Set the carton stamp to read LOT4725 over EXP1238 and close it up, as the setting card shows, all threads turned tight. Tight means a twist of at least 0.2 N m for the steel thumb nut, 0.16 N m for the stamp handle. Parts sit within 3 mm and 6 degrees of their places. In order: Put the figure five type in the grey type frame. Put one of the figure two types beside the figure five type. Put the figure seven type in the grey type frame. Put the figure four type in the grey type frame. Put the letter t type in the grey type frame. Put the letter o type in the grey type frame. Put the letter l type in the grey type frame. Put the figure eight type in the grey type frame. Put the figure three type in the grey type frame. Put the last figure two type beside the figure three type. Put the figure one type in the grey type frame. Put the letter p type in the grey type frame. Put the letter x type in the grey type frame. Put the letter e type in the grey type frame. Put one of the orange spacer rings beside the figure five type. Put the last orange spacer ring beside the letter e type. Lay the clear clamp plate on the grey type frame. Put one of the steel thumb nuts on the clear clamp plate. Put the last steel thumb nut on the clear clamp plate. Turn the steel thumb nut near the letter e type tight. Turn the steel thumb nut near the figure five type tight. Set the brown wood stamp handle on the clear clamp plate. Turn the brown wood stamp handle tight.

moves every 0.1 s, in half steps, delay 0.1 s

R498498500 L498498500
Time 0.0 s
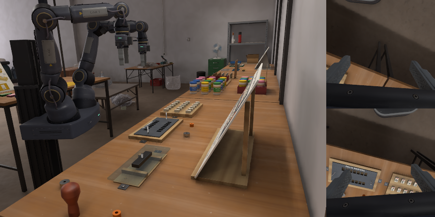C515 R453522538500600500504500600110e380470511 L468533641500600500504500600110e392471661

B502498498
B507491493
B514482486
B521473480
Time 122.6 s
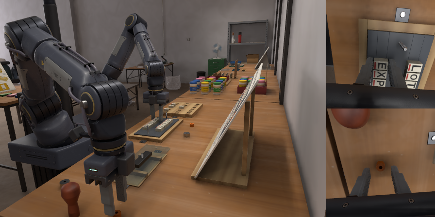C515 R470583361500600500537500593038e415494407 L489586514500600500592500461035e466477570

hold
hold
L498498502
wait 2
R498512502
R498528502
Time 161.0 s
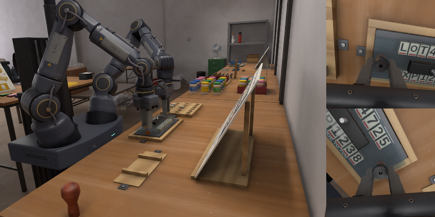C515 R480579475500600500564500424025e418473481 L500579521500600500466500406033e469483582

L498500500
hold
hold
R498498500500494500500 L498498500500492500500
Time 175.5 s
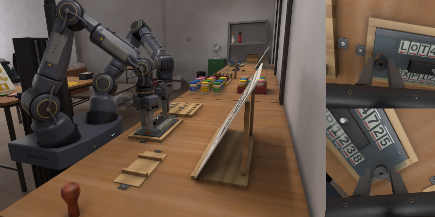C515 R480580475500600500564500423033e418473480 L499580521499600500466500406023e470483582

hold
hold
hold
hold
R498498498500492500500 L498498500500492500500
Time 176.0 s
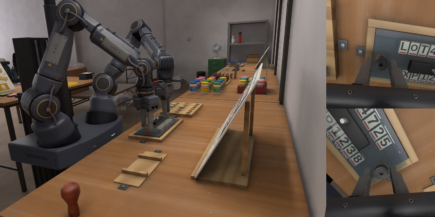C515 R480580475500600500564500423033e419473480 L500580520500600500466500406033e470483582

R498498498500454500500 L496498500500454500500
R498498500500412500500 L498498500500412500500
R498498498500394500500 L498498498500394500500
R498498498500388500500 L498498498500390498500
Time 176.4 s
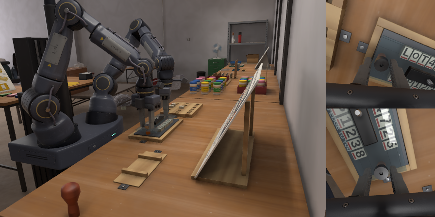C515 R480580475500600500586500449033e419472476 L500580521500600500499500400033e468482580

R498500500502390500500 L498498500500390500500
R498500500502390500500 L498498500500390500500
R498498498500390500500 L498498500500388500500
R498498498500390500500 L498498498500388500500
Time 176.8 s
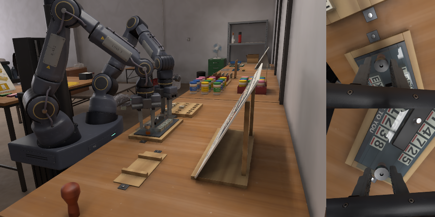C515 R480580475500600500595500530033e420472466 L500580521500600500573500432033e465479577

R498500500500390500500 L498498498500390500500
R498500500500388500500 L498498500500390500500
R496498500500388500500 L498500500500388500500
R498498500502390500500 L498500500500388500500e497496490
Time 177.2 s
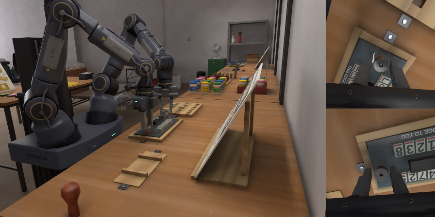C515 R480580475500600500541501591033e421473458 L500580520500600500600500509033e463476574

R498498500502390500500 L498498500500388500500
R498498500500392500500 L498498500500390500500
R498500500500390500500 L498498498500390500500
R498500498500390500500 L498498500500392500500
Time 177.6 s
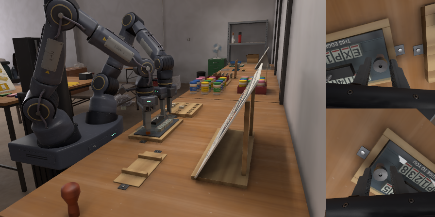C515 R480580475500600500460500591033e422474451 L500580520500600500559500581033e461475571

R498500498500388498500 L498498500500388500500
R498498500500388498500 L498498500500388500500
R498498500500390500500 L498500500500390500500
R500498500500392500500 L498500500498390500500
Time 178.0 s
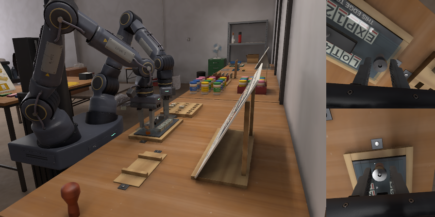C515 R480580475500600500405500531033e423476444 L500580520500600500480500598033e459473568

R498500500500390500500 L498498500500390500500
R498500500500388500500 L498498500500390500500
R498500500500390500500 L498500500500390500500
R498498500500392500500 L498500500500390500500
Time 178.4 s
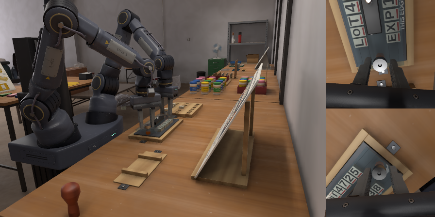C515 R480580475500600500413500450033e425479438 L500580520500600500414500551033e457472565

R498498500500390500500 L498498500500390500500
R498500500500396500500 L498498500500396500500
R498500500500438500500 L498498500500438498500
R498498500500478500500 L498498500500478498500
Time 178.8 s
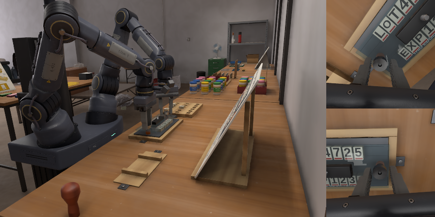C515 R480580475500600500476499403033e427483432 L500580520500600500404499472033e455471561

hold
R498500500502500500480 L498498500500500500480
R498500500
hold
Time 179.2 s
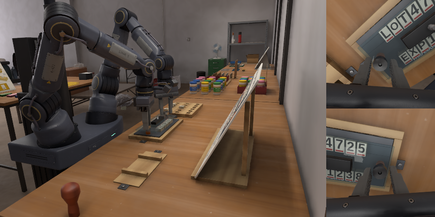C515 R480580475500600500486500401033e427484431 L500580520500600500407500463033e454471561

hold
hold
hold
hold
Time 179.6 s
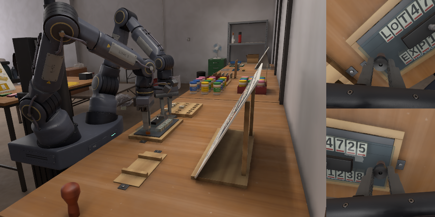C515 R480580475500600500486500401024e427484431 L500580520500600500407500463023e454471561

hold
R498498500498546500500 L498500500500546500500e511504511
R498498500498594500500 L498500500500594500500
R498498500500610500500 L498500500500610500500
R498498498500610500500 L498500500500610500500
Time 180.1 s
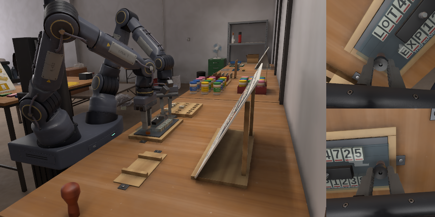C515 R480580475500600500453500411024e427482434 L500580520500600500400500496023e456471563

R498498498498612500500 L498500500500612500500
R498498498498610500500 L498500500500610500500
R496498498498610500500 L498500500500610500500
R496498496500612500500 L496500500500612500500
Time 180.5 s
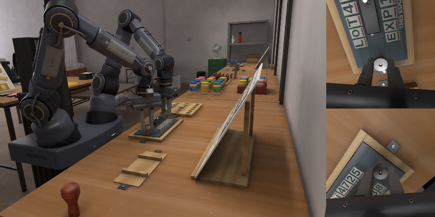C515 R480580475500600500403500475023e425478439 L500580520500600500430500571023e458472566

R496498496500612500500e491486535 L496500502500612500500
R496498496498610502500 L496500502500610500500
R494498499498610502500 L498500502500608500500
R494498499500608502500 L498500502500608500500
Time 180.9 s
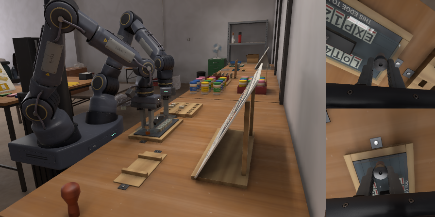C515 R481580475501600500417500556023e423475447 L500580520500600500507500600023e460474569

R494498499500610502500 L498500504500612500500
R492498499500612502500 L498500504500612498500
R492498501500610502500 L498500504500608498500
R492498501500610502500 L498500504500610500500
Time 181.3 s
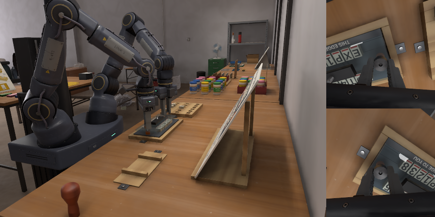C515 R481580475501600500486500599023e422473453 L500580520500600500579500562023e462475572

R492498501500610502500 L500500504502612500500e516514519
R492500503500610502500 L500500504502610498500
R492500503500610502500 L500500504500610498500
R492500503502608502500 L500500504500608500500
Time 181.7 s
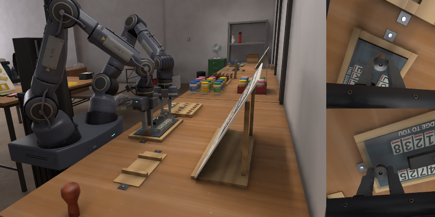C515 R481580475501600500564500577023e420472460 L499580520500600500599500483023e464478575

R492500503502610502500 L500500504500610498500
R494500504500610502500 L500500504500610498500
R494500504500610502500 L502500504500610498500
R494500502500612502500 L502500502500612498500
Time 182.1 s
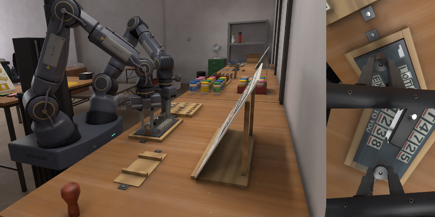C515 R481580475500600500600500505023e419472469 L499580520499600500554500416023e466480578

R494500502500610500500 L500500500500610498500
R496500502500600500500 L500500500500602498500
R496500502500564500500 L500500500500566498500
R496500500500522500500
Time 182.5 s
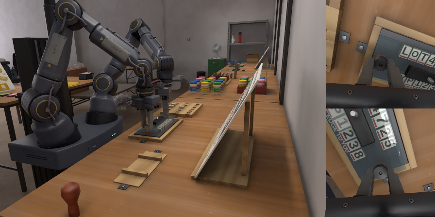C515 R480580475500600500572500430023e418473478 L499580521500600500476500403023e469482581

hold
hold
R498500500500500500510 L500500500500500498510
hold
hold
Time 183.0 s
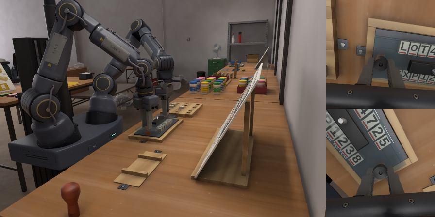C515 R480580475500600500564500423023e418473479 L499580521500600500466500406023e469483582

hold
R498498500
hold
R498498500500474500500 L498498498500476500500
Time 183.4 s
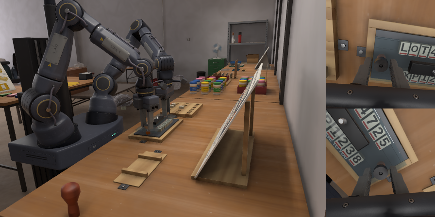C515 R480580475500600500564500423033e418473480 L500580521500600500466500406033e469483582

R498500498500430500500 L498498498500430500500
R498500498500402500500 L498498498500400500500e493490491
R496498500500392500500 L498498498500392500500
R498498500500390500500 L498498500500390500500
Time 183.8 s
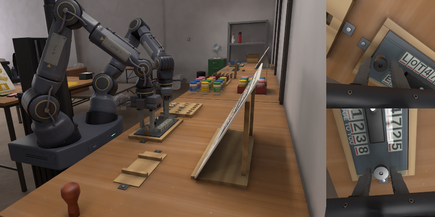C515 R480580475500600500595500468033e419472474 L500580520500600500520500402033e468481580

R498498498500388500500 L498498500500388500500
R498498498500392500500 L498498500500392500500
R498498500500390500500 L498498500500390500500
R498498500500392500500 L498498498500392500500
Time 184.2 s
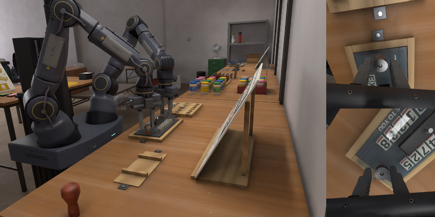C515 R480580475500600499587500549033e420472465 L500580521500600500586500449033e465479577

R498498500500388500500 L498498498500388500500
R498500500500392500500 L498498500502392500500
R498500500500390502500 L498500500500388500500
R498498498500392502500 L498500500500390500500
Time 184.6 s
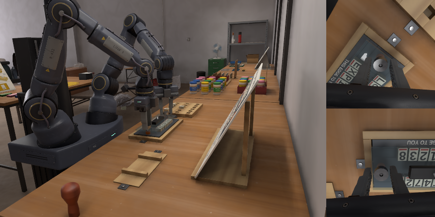C515 R480580475500600500521500598033e421473456 L500580520500600500595500530033e463476573

R498498500500390500500 L498498500500390500500
R498500500502388500500 L498498500500390500500
R498500500500392500500 L498498500500392500500
R498498500500392500500 L498498500500390500500
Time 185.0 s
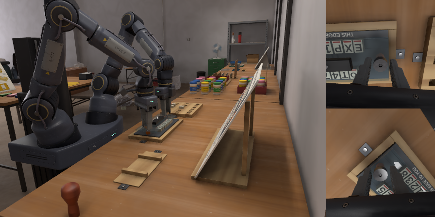C515 R480580475499600500442500581033e423475449 L500580521500600500541500591033e461475570

R498498500500390500500e506508477 L498498498500390500500
R498500498500388500500 L498498500500388500500
R498500500500388500500 L498500500500388500500e495496490
R498500500500390500500 L498500500500390500500
